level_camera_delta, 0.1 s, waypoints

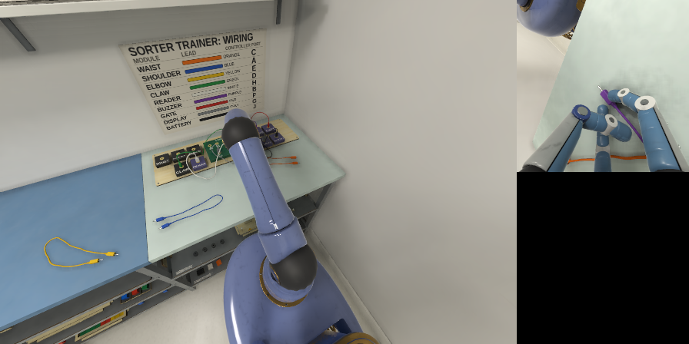R -5 629 499, 28 77 -57, -35 63 69, 26, tips 0 28 103, 15 9 147, -15 8 147. Base. Camera 654, 0 77 64, 100 0 0

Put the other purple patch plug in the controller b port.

R499510498500500500499t500500500i500500500m500500500 B500500500
